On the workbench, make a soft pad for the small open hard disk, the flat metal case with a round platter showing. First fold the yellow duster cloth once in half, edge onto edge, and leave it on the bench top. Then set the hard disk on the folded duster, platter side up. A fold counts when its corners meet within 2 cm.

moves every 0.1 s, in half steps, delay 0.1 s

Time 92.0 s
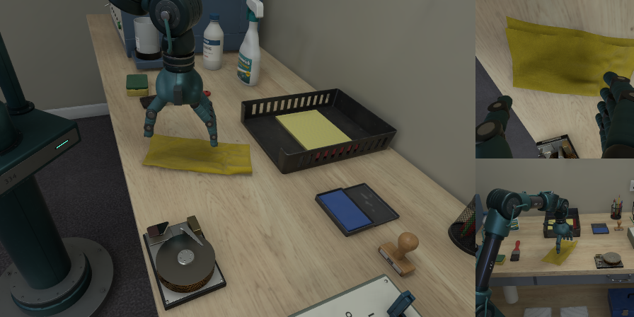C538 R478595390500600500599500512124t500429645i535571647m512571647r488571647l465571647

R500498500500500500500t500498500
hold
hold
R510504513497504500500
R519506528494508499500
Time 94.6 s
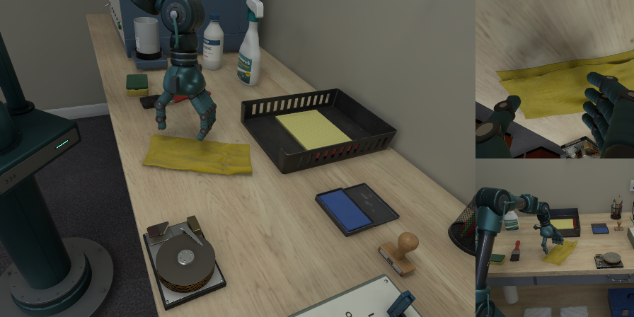C538 R475604408503598479597493479085t500443645i535547647m512546647r488546647l465547647

R480514503t500510500i500495500m500495500r500495500l500495500
R485514504500502500500t500510500i500496500l500496500
R490514503t500499500i500499500m500499500r500499500l500499500
R491514504t500506500i500497500m500496500r500496500l500497500
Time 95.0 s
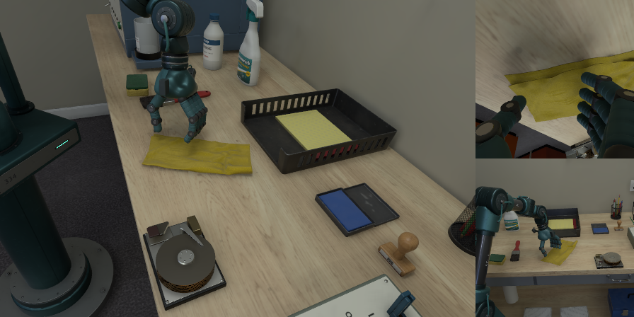C538 R471607409502597478597492476071t500452645i535541647m512541647r488540647l465540647

R494510502t500500499i500499500m500499500r500499500l500499500
Rt500504500
Rt500504500
Rt500505500
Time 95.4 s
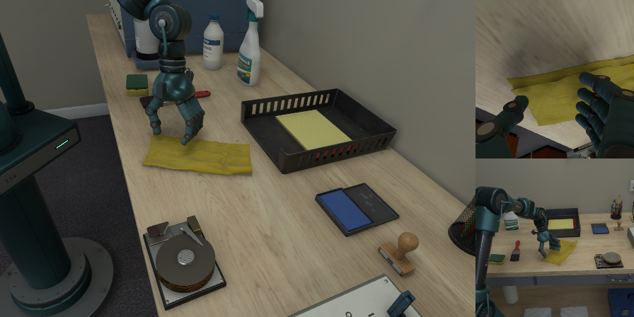C538 R470608409502597478597492476066t500455645i535540647m512539647r488539647l465539647

Rt500505500i500498500m500498500r500498500l500498500
R501506502t500501500i500499500m500500499r500501500l500500499
R500518503500504500500t500501500m500499500r500500499l500499500
R500524503t500501500m500501500r500501500l500501500
R501522502
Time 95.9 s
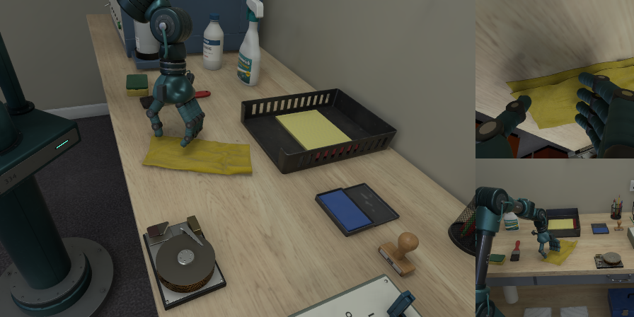C538 R470611409502597478596492474064t500457645i535539647m512539647r488539646l465539647

R500516500
Rt500501500
R500506500500500503500
Rt500501500
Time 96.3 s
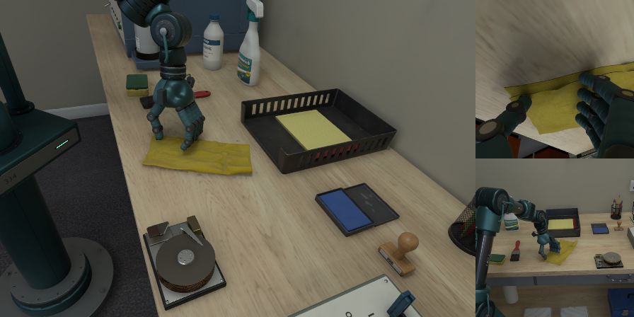C538 R470612409502597478596492474064t500458644i535539647m512539647r488540647l465539647

hold
R498506501t500499500i500503500m500502500r500502500l500502500
R495506504498506501500t500495500i500507500m500506500r500505500l500506500
R493506508498512501500t500490500i500512500m500509500r500509500l500509500
R492506509500516503500t500488500i500513500m500508500l500508500
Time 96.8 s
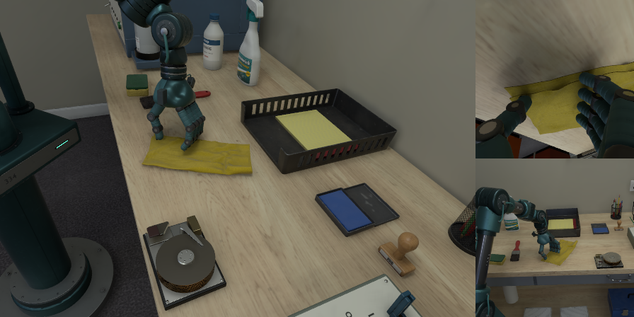C538 R470612410501597477596492472067t500457644i535542646m512542647r488542647l465542647

R492504509500516503500t500488500i500512500
R492504509501514502500t500490499
R492504509500512503500t500492499i500507500
R493504508500510503500
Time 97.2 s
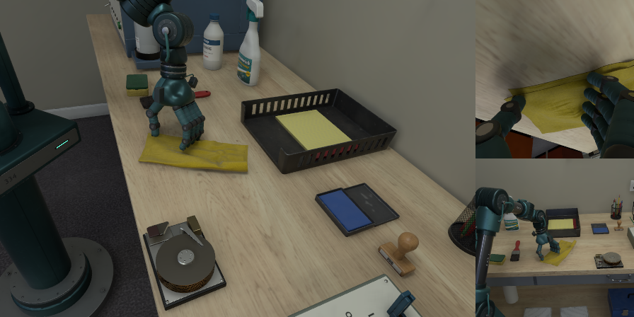C538 R468613411498598478592493462083t500447644i535552646m512548647r488548647l465549647

R496504505i500503500
R498504501500504500500t500498500i500501500
Rt500499500i500499500
Rt500501500
